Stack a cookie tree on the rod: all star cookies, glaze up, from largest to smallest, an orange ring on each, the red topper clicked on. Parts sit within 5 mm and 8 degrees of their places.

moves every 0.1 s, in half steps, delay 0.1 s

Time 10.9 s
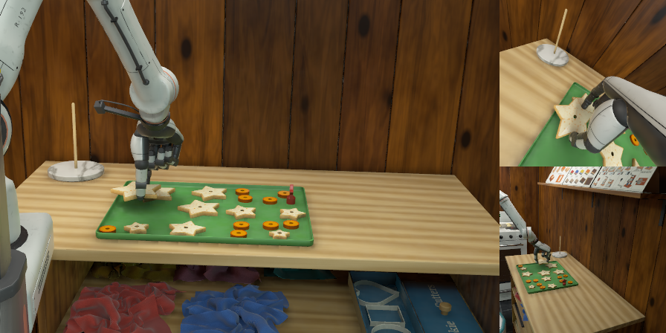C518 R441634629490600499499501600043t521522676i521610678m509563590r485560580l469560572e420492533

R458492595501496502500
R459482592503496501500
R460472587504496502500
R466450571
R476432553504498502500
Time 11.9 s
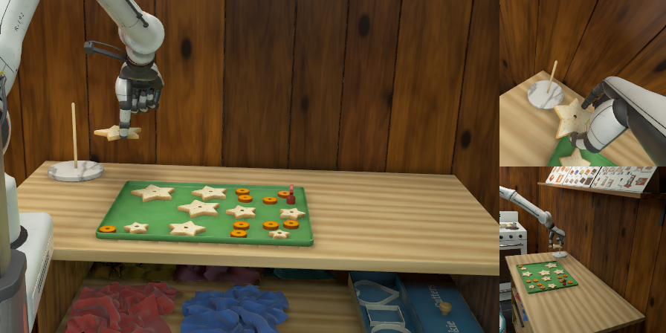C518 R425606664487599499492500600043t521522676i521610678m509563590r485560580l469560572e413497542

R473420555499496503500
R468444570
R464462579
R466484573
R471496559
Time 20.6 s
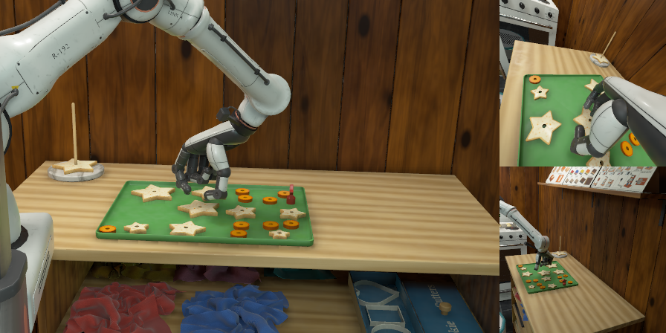C518 R476635607487597482423501564027t523532655i523600657m508562606r486557594l470556585e449518541

R566512425493480500500
R559512432493484500500
R553514438493486500500
R549518443494486501500
R542518455496490500500
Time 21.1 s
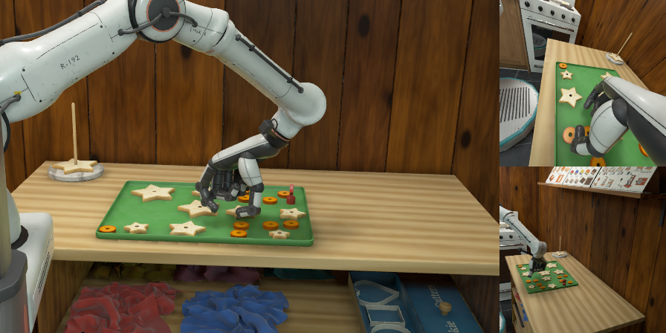C518 R493639589489597477414503551027t523532655i523600657m508562606r486557594l470556585e458525537

R528518469496494498500
R516516480
hold
hold
hold
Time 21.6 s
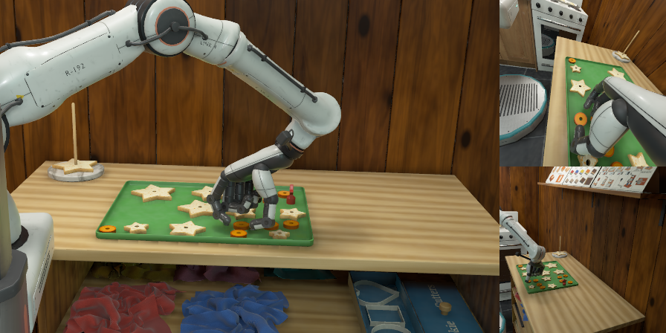C518 R499642584490596475412503548027t523532655i523600657m508562606r486557594l470556585e462530535

hold
R496512498
R494524499
R494526499
R497518499
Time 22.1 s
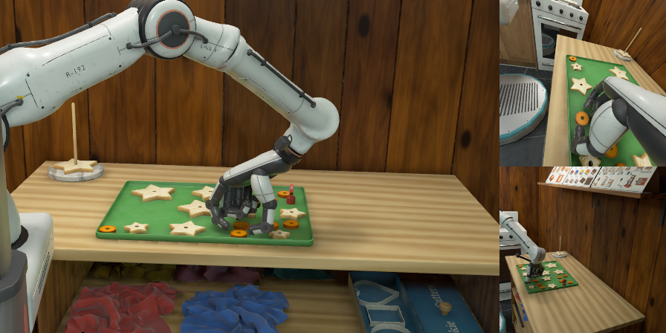C518 R498646583491596475412504548027t523532655i523600657m508562606r486557594l470556585e463531536

R497510499
R499504498
hold
Ri499501501
Rt501505500i500498501
Rt501510500i501493501
Rt501513500i501489501
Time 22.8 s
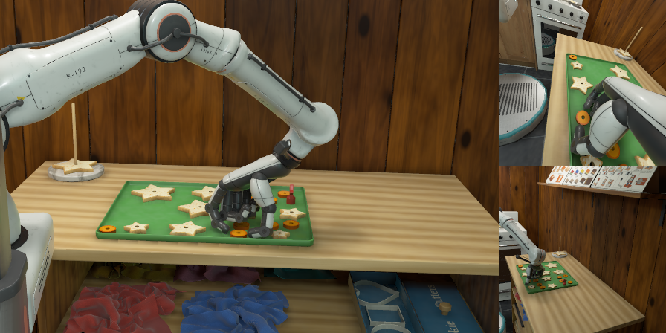C518 R498647584490596475412503548026t523533655i524599656m508562606r486557594l470556585e463533536

Rt500510500i501489501
Rt500497500i499500500
Rt500497498i500499498m500500499r500500499l500500499
Rt500499498i500498498m500500495r500500496l500500496
Rl501500496
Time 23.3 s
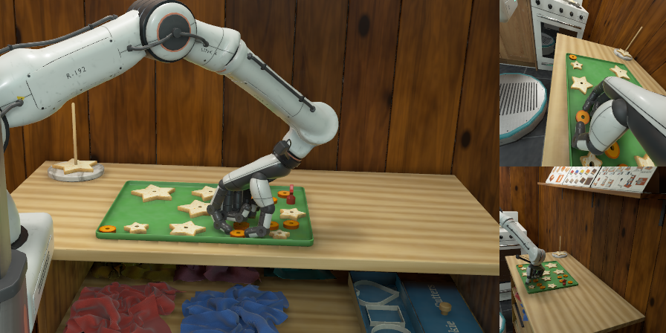C518 R498648584491596475412504548016t524540655i524592656m509562605r486557594l470556585e463533536

Rt500504499i500497500m500500495r500500496l501501496
Ri500497500m500500496r500501497l501501497
Rr500501497l500501497
Rm500500498r500501498
R499498498r499501498
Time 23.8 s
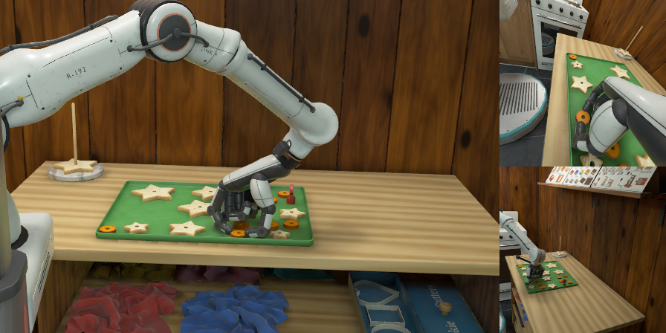C518 R498648584491596475412504548015t524540654i525591656m509562598r486557587l470557579e463533536

R499494498i501497500
R499488498
R497476499t501504499i501496499m500500499r500501499
R497466499t501505499i500495499m500501498r500501498l501500498
R492462505500502500500t501504499i500496499m500501496r500501497l500501497
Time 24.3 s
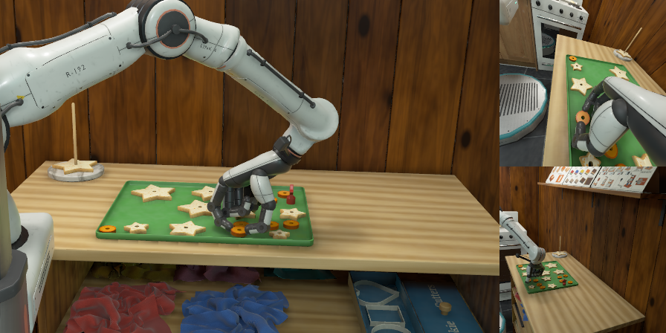C518 R498644584491596475412504548015t524540654i525590656m509562596r486558585l469557578e462531536

R481464514500506500500i500497499r500501497
R463464531500510500500m500500499r500501499
R446462546498514501500l501500500
R431458560500518500500
R424458567500520500500t501505498i501496498m500500499r500501499l501500499
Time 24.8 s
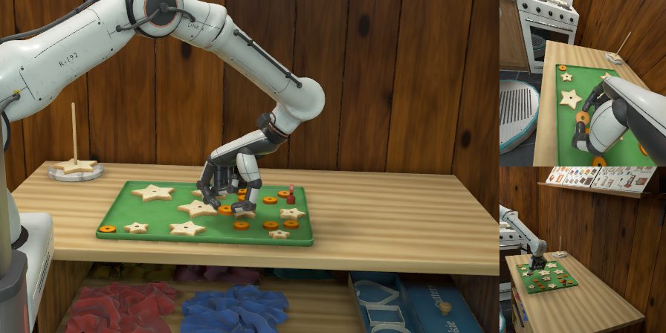C518 R489635592489596475417504555015t524540655i525590656m509563593r486559583l469558575e457523536

R421458570500520500500t501506498i501495498m500501497r500501498l500501498
R421460570502522499500t501507498r499501497
R421460570502522499500i501494498m500501498r499501498
R419460570502522499500t501508498m500500499l500500499
R420462572502522499500r500501499
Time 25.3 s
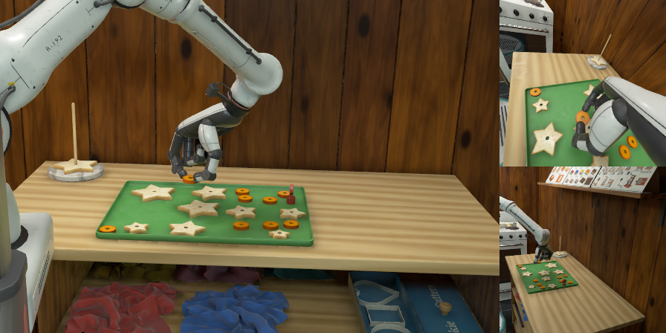C518 R468624611485596476429506570016t524540655i525590656m509564590r485560580l469559573e445512540

R420464569502522499500m500500499
R418462573502522499500
R420462572502522499500
R420464569502522499500
R418464573503522501500
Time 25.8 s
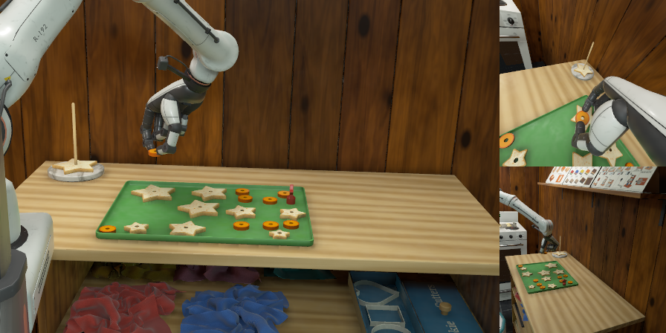C518 R446615631482596478445509583015t525540655i525590656m509564589r486561580l468559572e432505542

R418464573504522500500
R420464572502522499500
R420464572502522499500
R419464574502522499500
R421468570503522498500
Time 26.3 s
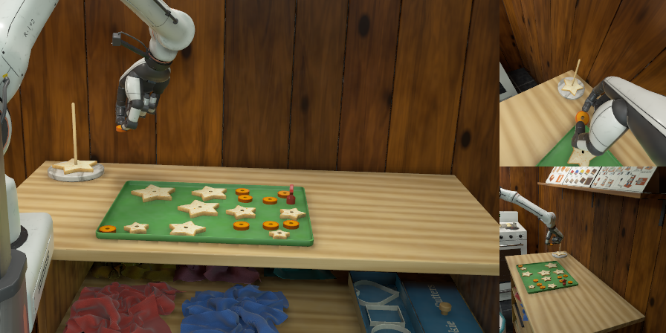C518 R424606651478596481462510592015t525540655i525590656m509564589r486561580l468559572e420502545

R419468574503520498500
R419468574502520499500
R420472572502520499500
R419474574503520501500
R421478570503516501500
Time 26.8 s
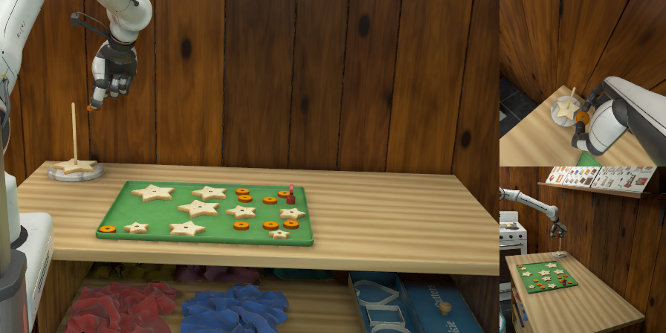C518 R402598671476596484481511597015t525540655i525590656m509564589r486561580l468559572e410504551

R432486564502512499500
R446496550503508498500
R463500535504506500500
R478502521
R491502508
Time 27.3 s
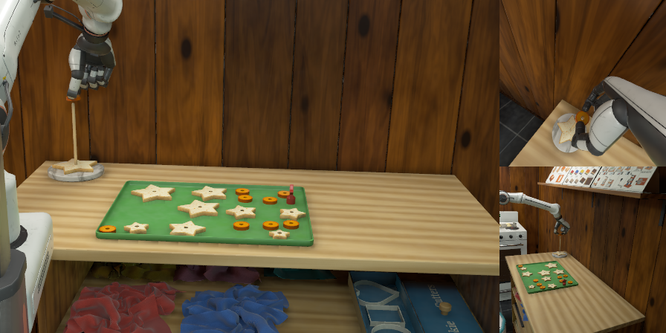C518 R387597685475596486489511599015t525540655i525590656m509564589r486561580l468559572e403512559

R498500501t500505497i500496498
Rt500503498i500497499m500500501
Rm500499502r500499502l501499502
Rm500499503
Rm500499503r500499502l501499502
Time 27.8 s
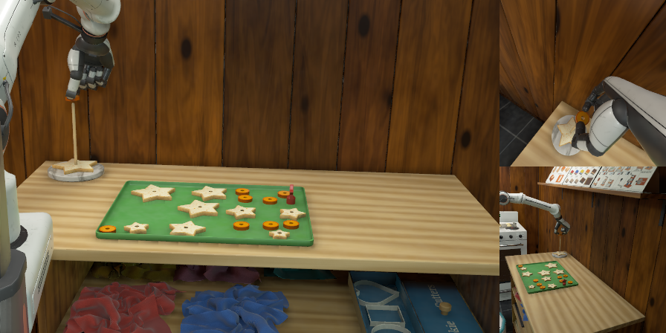C518 R386597686475596487489510599015t524540655i525590656m509563591r486560581l469559574e402513560

hold
R500500500
R501502502
R501508502
R502512499
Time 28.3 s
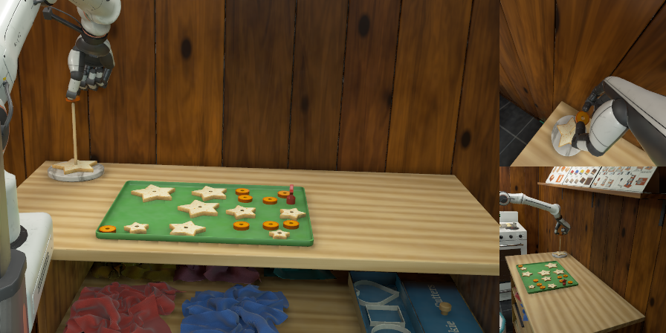C518 R387598687475596487489510599015t524540655i525590656m509563593r486560582l469558575e402514560

R501518497
R501524497
R499540498
R499554498
R499566498
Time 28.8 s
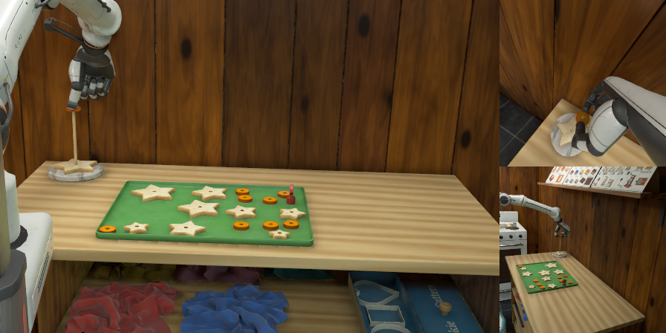C518 R387606687475596487489510599015t524540655i525589656m509563593r486560582l469558575e402515561

R499570498
R499572498t501505499
R501574497t501506498i501496498m500500499
R502574499m500501498r500501498l501501499
R500572500t501507498i501495498m500501497l500501498
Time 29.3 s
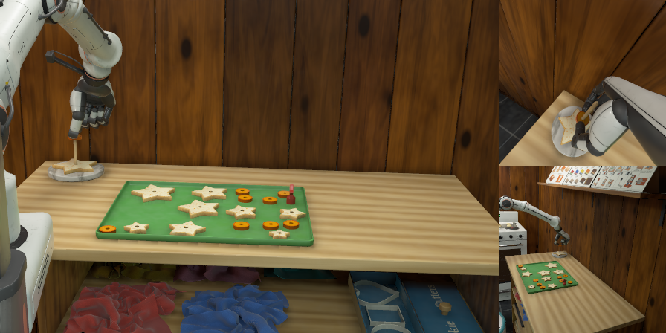C518 R386626686475596487489511599015t525540655i525589656m509563593r486560582l469558575e403522566

R500562500t501508497r500501498
R501552497i501494498
R501536497m500500499r499501499
R500524500t500506498i500496499
R500508500t500504499i500498499
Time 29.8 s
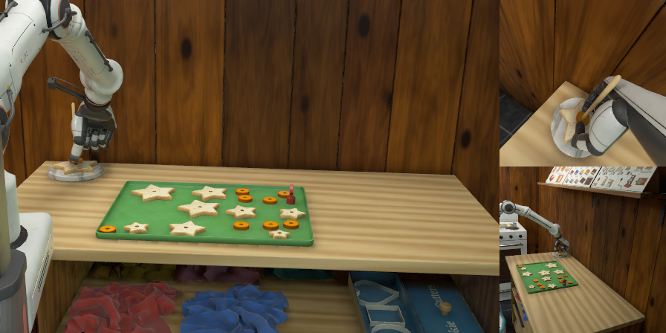C518 R387640686475596487489511599015t525540655i525589656m509564590r485561580l469559573e403529569

Rt500503499m500500502r500499501l501500501
Rt500505498i500498499r500499502
Rt500504498
Rt500503499i500499500
Rt500501500r500500499
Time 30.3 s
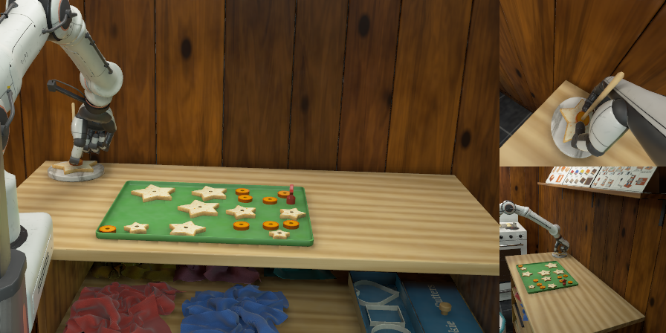C518 R387641686475596487489510599016t525539655i525589656m509564591r485560582l469559574e403530570

Rt500499500i500501500m500500499l500500499
Rt500498500i500502500
Rt500498500i500503500
Rt499496500i499506500m500499504r500499503l500499502
Rt499493500i499510500m500499508l500500504
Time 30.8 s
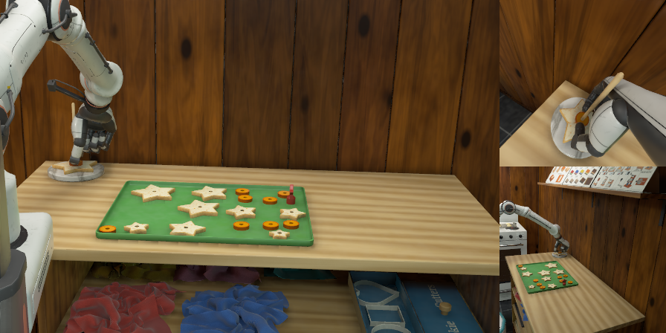C518 R387641687475596487489510599019t525537655i525591656m509564591r486560581l468559573e403530570

Rt499495500i499508500m500498510r500498509l501499505
Rt499498499m500500508l501500505
Rm500500506r500500505l502497505
Rm500500504r500500503l501498505
Rr500500503l501498504
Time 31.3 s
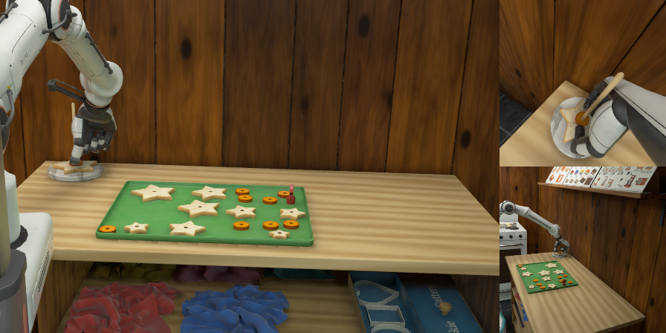C518 R387641687475596487489510599028t523532654i524600656m509562604r486558590l469556581e403530570

R499496498
R503488498r500499502
R509478499
R526470500
R542470500
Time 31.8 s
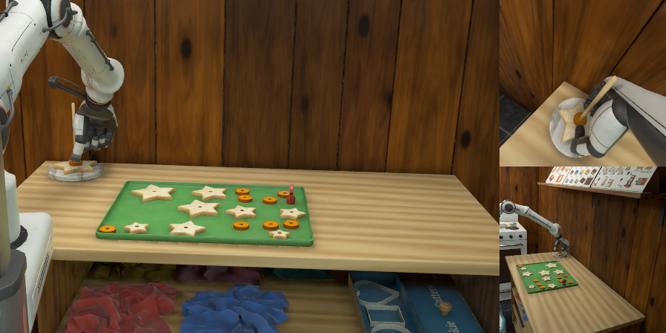C518 R388638687475596487489510599028t523532654i524600656m509562605r486557594l470555584e403529569

R556472488
R564476474501502497500
R572478457503504493500
R578480444505504492500
R580482436505504492500
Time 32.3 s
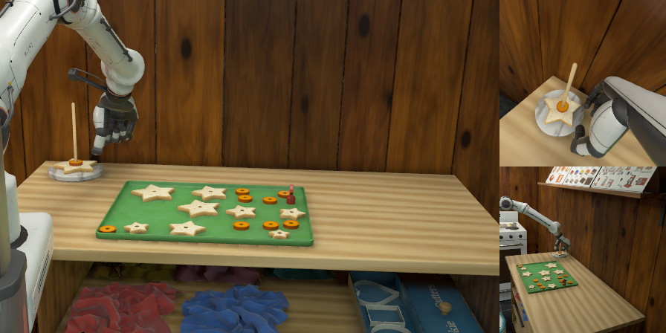C518 R405632681477597490492508599028t523532654i524601656m509562605r486557594l470555584e409522564

R580484431505504492500
R573486433504504491500
R572488431504506491500
R574488430504506491500
R575492432502504492500
